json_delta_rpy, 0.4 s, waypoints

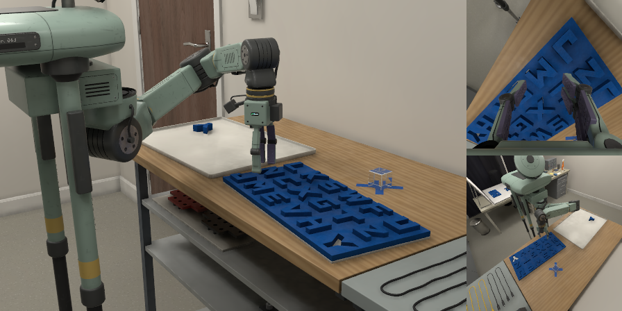R 505 -218 85, 0 -1 -100, 77 63 0, 63. Base. Camera -225 -1324 517, 49 82 -30, 86 -52 -2

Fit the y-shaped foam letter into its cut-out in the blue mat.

{"arm": {"position": {"x": 18.5, "y": 116.3, "z": -0.6}, "rotation": {"roll": 0.7, "pitch": 0.2, "yaw": 29.8}}, "base": {"forward": -0.5, "left": 0.1, "turn_left": 0.0}}
